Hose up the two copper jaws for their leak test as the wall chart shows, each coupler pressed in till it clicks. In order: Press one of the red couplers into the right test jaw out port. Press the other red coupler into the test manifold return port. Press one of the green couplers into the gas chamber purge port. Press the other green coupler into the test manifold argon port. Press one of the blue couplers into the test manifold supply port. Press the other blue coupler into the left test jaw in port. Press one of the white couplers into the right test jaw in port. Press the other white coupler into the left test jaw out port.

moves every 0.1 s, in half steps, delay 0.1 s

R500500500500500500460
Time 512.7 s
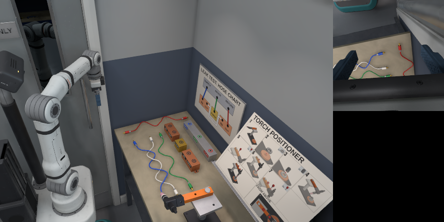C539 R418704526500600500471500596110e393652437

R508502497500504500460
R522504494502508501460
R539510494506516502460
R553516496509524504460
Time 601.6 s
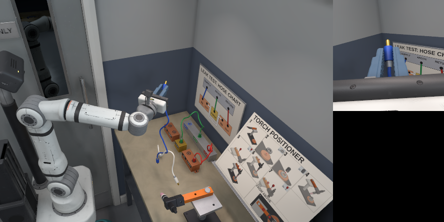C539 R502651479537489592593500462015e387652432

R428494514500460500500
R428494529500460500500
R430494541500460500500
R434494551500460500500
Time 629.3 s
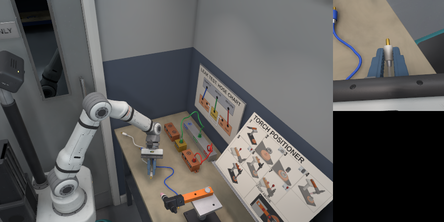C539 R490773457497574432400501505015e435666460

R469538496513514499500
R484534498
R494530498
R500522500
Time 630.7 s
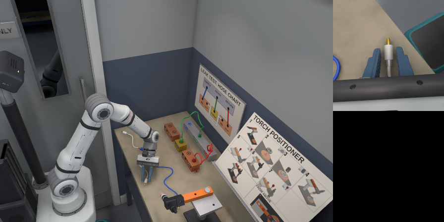C539 R484783456492578439401501514026e438667460

R503488499
R509476495
R525464486497498497500
R545458475495496496500
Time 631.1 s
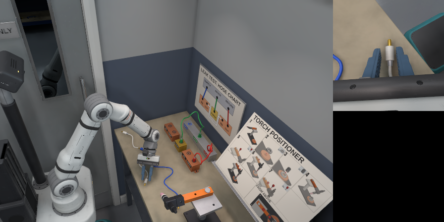C539 R485781456492578439401501514026e437667459

R567462462491496496500
R582472453488496497500
R590482448488494497500
R591488446489492500500
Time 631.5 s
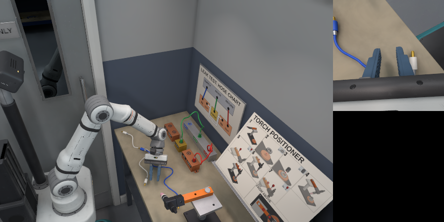C539 R498773449495575434401504512026e439667456

R588494443491492501500
R585502444492492503500
R572510449494492504500
R558516459494492504500
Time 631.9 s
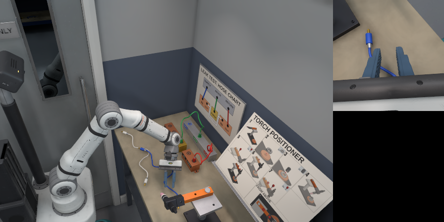C539 R516772437498571429400503506026e450673453

R537516472496494505500
R519514484
R507508494
hold
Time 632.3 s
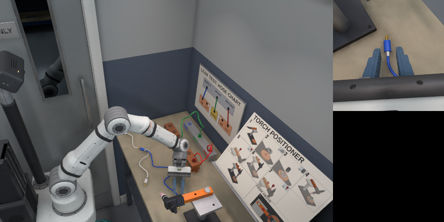C539 R525775431498569427400500503026e456678451

hold
R499508491498498499500
R499516480
R499524471497500501500
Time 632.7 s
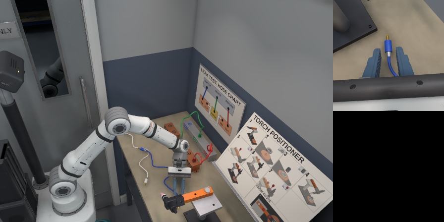C539 R525776430499568427400500502026e457678451

R499526470
R501526477
R499522487498500499500
R500516496
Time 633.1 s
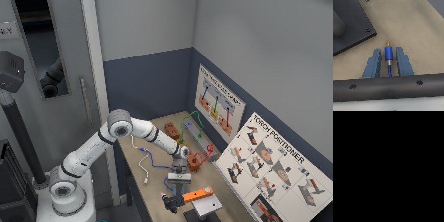C539 R526781425498567426400500502026e459680449

R500512500
R500506500
hold
R500500500
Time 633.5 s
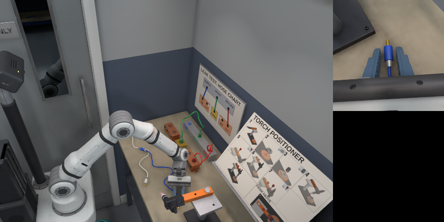C539 R526784424498567426400500502026e461682450

R500500500500500500474
hold
R500500500
hold
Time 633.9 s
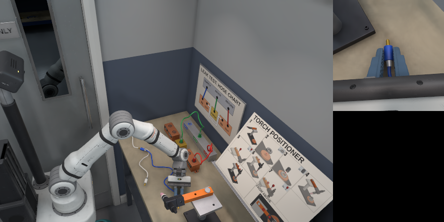C539 R526784424499567426400500502015e461682450

hold
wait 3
R498492506500496500500
R493482512500490500500
R489470521496482500500
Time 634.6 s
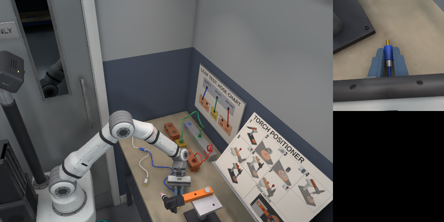C539 R526783424499567426400500501014e460681450

R488466525492474503500
R488466530491466507500
R488468530490464509500
R488470530489464506500
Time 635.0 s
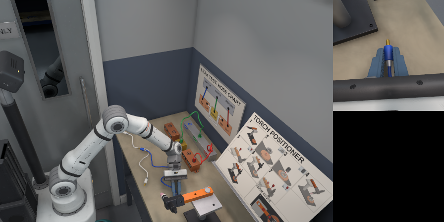C539 R523777429511564424401497483014e453676452

R490472530489462506500
R488472530488462508500
R487472532488462508500
R487472532489464506500
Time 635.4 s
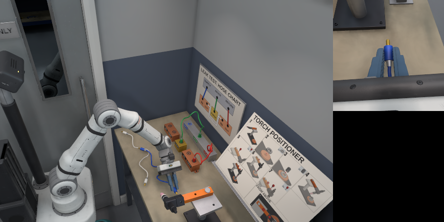C539 R521771436529558424410490458014e445670454

R487472532489464506500
R487472532489462506500
R487472532489462506500
R486472533490462504500
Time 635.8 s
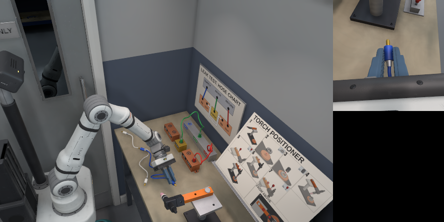C539 R518765442546553429425481437014e436665455

R486472535488464504500
R486472535488464504500
R486472535488462504500
R486470535488462504500
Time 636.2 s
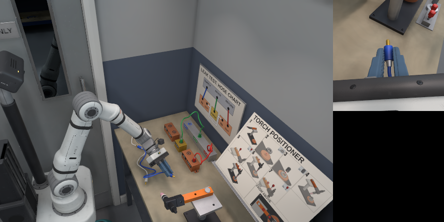C539 R515760450563549440445473421014e427661453

R487470538488462502500
R486470540488462502500
R486470540488462502500
R483470541487464501500
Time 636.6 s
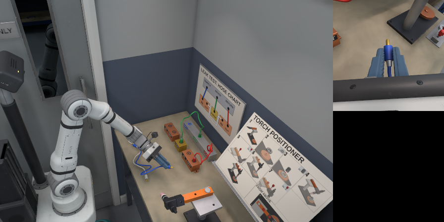C539 R512753457577546455469465412014e417657449

R485470542487464499500
R485470542486462498500
R485468542486462498500
R486468544486462498500
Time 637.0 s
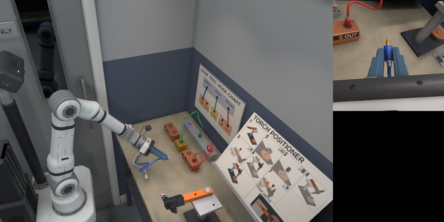C539 R509747466587542472492456411014e409654444

R486468546486464497500
R486468546484464496500
R485468548484464496500
R485468548484464496500
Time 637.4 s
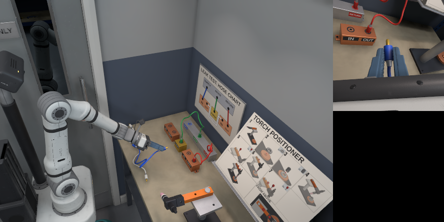C539 R505741475592538492514446417014e401652439

R485468548483464493500
R486468550483464493500
R488470551483464493500
R488470551481466492500
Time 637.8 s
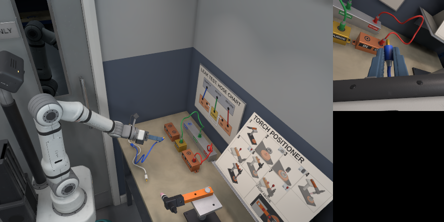C539 R502734486593534511532436430014e395652434

R487470553480466492500
R488470556480466492500
R491470555480468492500
R493472555478468491500
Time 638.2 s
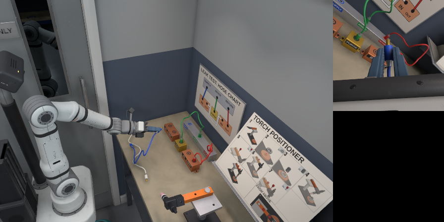C539 R499728497590531529542425449014e392652432

R492474557478468491500
R494476558478468491500
R498478559476470490500
R501480561476470490500
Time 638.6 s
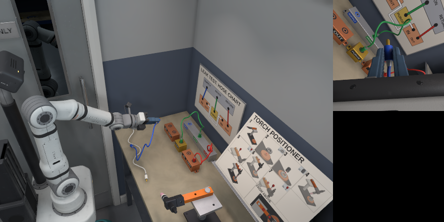C539 R498723508584531544546415472014e392652431

R504484560476470490500
R508488559474472489500
R512492561472472489500
R518498561471474491500
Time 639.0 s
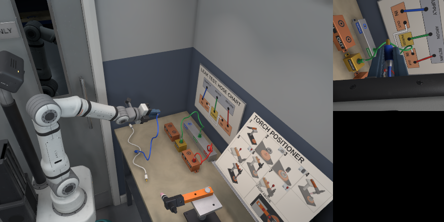C539 R498719521576534555542409498014e395652435

R522504558471476491500
R527510556470476490500
R532516554470476490500
R536522549469478492500
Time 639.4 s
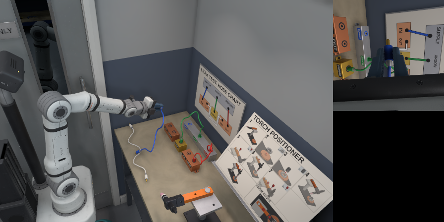C539 R503720533569541560533409525014e403653442

R538526544467480491500
R541530538467482491500
R544532535466482493500
R546536531464484492500
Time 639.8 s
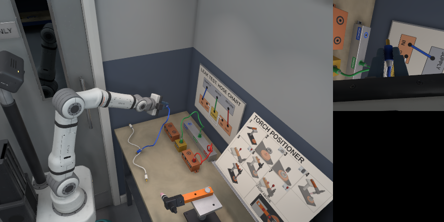C539 R511725543563551559522416550014e413656451

R546538530464484492500
R546540525465484490500
R547540523464486492500
R547542521464486492500
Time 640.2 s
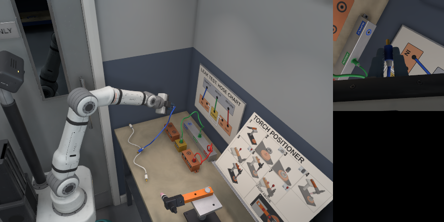C539 R521733549560561552510431571014e423661461

R547542521464488492500
R549544518463488491500
R547544517463488491500
R547546517463490491500
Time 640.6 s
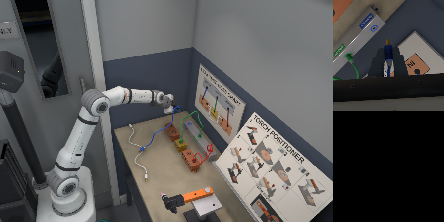C539 R531742554559570539499452588014e433669470

R547546517463492489500
R546548514463492489500
R544548514463494489500
R540548512467496491500
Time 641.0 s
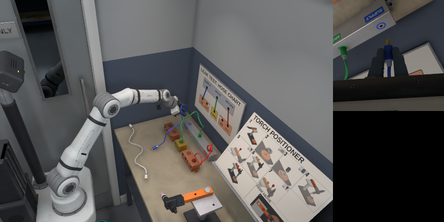C539 R541752557562575524490477597014e442680481

R537546511471496492500
R526536506480498496500
R514524503488500497500
R504510502
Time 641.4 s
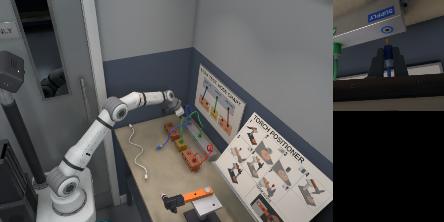C539 R548762559565575510487498599014e448692489

hold
hold
R500506500
R500514500
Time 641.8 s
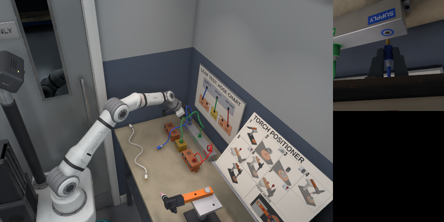C539 R549763560566575508487500599014e448694490

R500518500499498497500
R500518500
R498518499500500500500
R500520500
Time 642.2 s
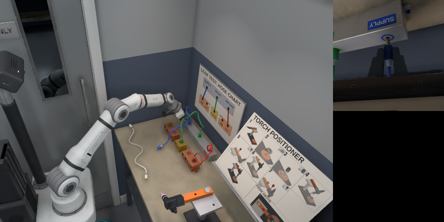C539 R549766560567574509486501599014e449695491

R500522500
R500528500
R500530500
R501534498
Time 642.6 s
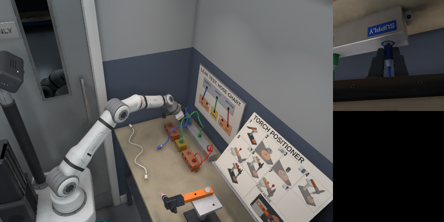C539 R549769560567573509487500599014e449696491

hold
hold
R501514498
R501504498
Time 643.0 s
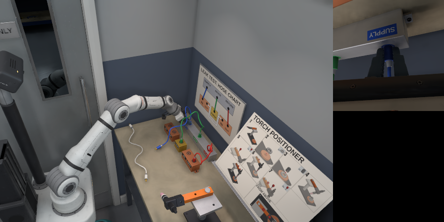C539 R549770560568573509487500599014e449696491

R501500498
R501496498
hold
hold
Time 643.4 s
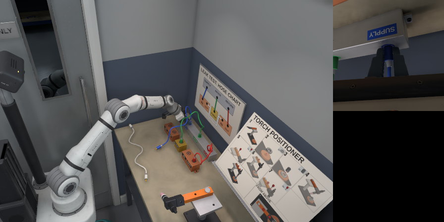C539 R549770560567574509487500599014e449696491

R501496498500500500512
hold
hold
hold
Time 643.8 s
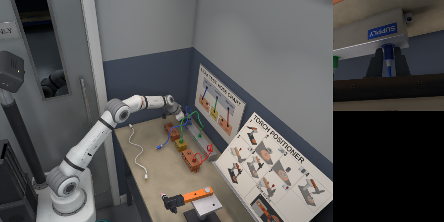C539 R549770560566574509487500599019e450696491

R491496501
R481488499
R464476492498500504500
R446466485494498509500
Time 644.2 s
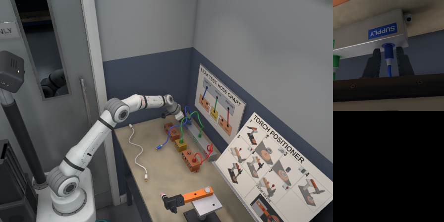C539 R547769559566574509487500599026e448694491

R434464476491496518500
R431472463489494528500
R436484455486492535500
R441492448487490538500
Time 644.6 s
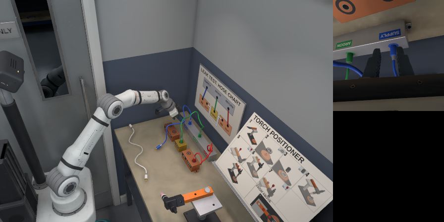C539 R535762554557582506484504599026e442685486

R444498447487490538500
R446502441489490539500
R449504440489488539500
R450508441491486537500
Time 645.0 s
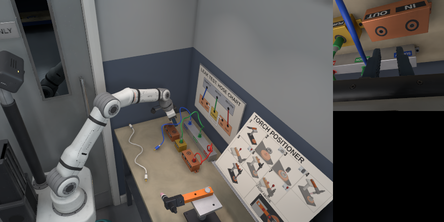C539 R525761545537593501476508597026e441679480

R452510442491486537500
R453514440491488539500
R457520442491488539500
R460526445491488537500
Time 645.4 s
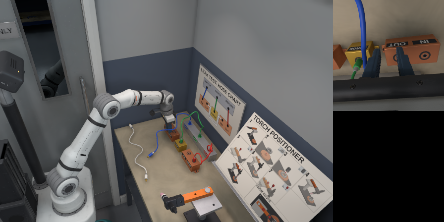C539 R513763531508600496464506593026e442677475

R464532451492488536500
R471538460494490532500
R479536472494492526500
R487528484493496517500
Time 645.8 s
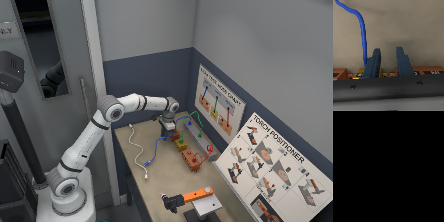C539 R506770521484598491455501589026e447680473

R492516493497498507500
hold
hold
R500500500
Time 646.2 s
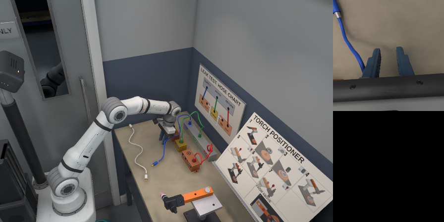C539 R504774518477596488453500588026e449682474

hold
hold
hold
hold
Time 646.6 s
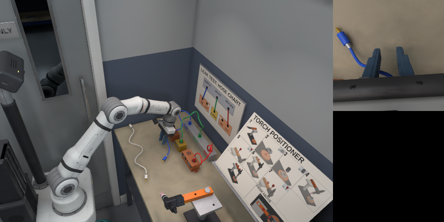C539 R504774518477597488453500588026e449682474

hold
hold
R501490496501498498500
R504478491501496496500
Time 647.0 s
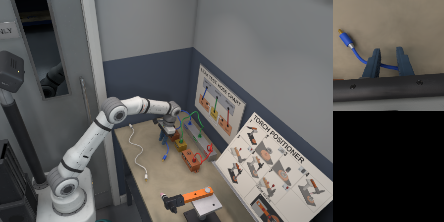C539 R504774518477597488453500588026e449682474

R507470481503488493500
R510470476504480491500
R511478472501472492500
R513486468500466494500
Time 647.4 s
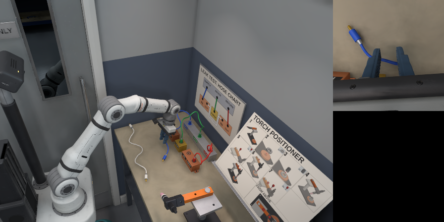C539 R506769515482598488446501584026e447678471

R513494467500462496500
R512500464497462497500
R512508464496462500500
R512514466494464504500
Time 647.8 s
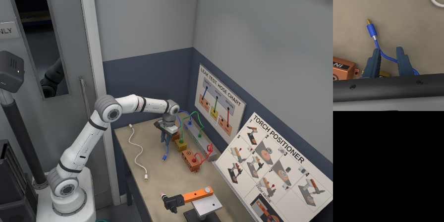C539 R508767508490598484426503567026e445675468

R508520469493468508500
R504526474494474510500
R502526484494482509500
R502518490496492505500
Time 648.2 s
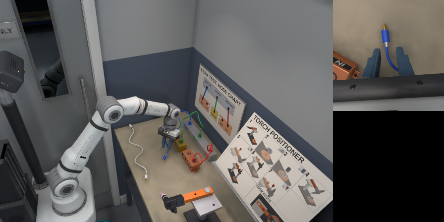C539 R510772502489597477412501548026e447677468

R500508496
hold
R500500500500500500500
hold
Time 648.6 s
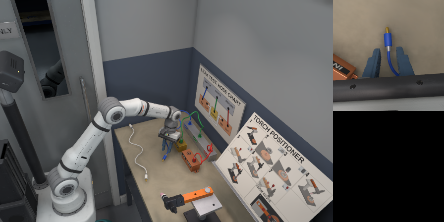C539 R511774501488596475411500545026e448678469

R500502500500500500510
R497508492
R493518486
R489526480499502502500
R489532480497502501500
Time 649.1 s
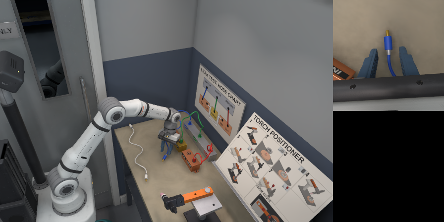C539 R510777499488596475411500545036e448678468

R493532486
R496524494
R500516500
R501510503
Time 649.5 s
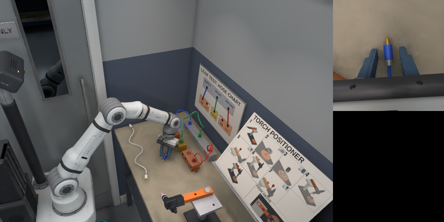C539 R508783496487596474411500546036e449679468

hold
hold
R500500500500500500464
hold
hold
